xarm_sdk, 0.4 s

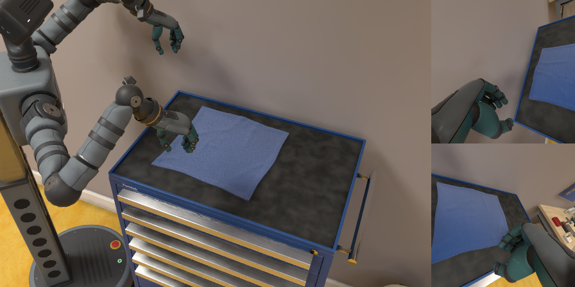R 381 -365 166, 0 0 -100, 100 0 0, 29, tips 15 25 125, 21 68 126, 4 69 125, -12 70 122, -28 71 109. L 470 -14 242, 0 0 -100, -100 0 0, 29, tips 15 -25 125, 21 -68 126, 4 -69 125, -12 -70 122, -27 -71 109. Camera 166 -1200 964, 27 68 -68, 93 -36 0
right.set_servo_cartesian([380.8, -365.4, 165.7, -179.9, -0.1, 90.0])
right.set_gripper_position(258)
right.move_thumb(14.9, 24.5, 124.5)
right.move_index(21.0, 68.5, 125.7)
right.move_middle(4.1, 68.8, 125.0)
right.move_ring(-12.4, 69.8, 121.7)
right.move_little(-27.5, 71.3, 109.2)
left.set_servo_cartesian([469.6, -13.5, 241.7, 179.9, 0.0, -89.9])
left.set_gripper_position(255)
left.move_thumb(15.1, -24.9, 124.5)
left.move_index(20.9, -68.5, 125.7)
left.move_middle(4.1, -69.0, 124.9)
left.move_ring(-12.4, -69.7, 121.6)
left.move_little(-27.5, -71.3, 109.2)

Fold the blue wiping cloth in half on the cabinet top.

right.set_servo_cartesian([380.4, -365.4, 165.5, -179.9, 0.0, 90.0])
right.set_gripper_position(257)
right.move_thumb(15.0, 24.6, 124.5)
right.move_index(21.0, 67.6, 125.2)
right.move_middle(4.1, 68.9, 124.9)
right.move_ring(-12.5, 69.7, 121.8)
right.move_little(-27.5, 71.2, 109.2)
left.set_servo_cartesian([478.4, -26.2, 209.2, 174.5, 0.7, -99.5])
left.set_gripper_position(254)
left.move_thumb(15.2, -25.0, 124.5)
left.move_index(21.0, -67.6, 125.2)
left.move_middle(4.1, -69.1, 124.9)
left.move_ring(-12.5, -69.6, 121.7)
left.move_little(-27.4, -71.1, 109.2)
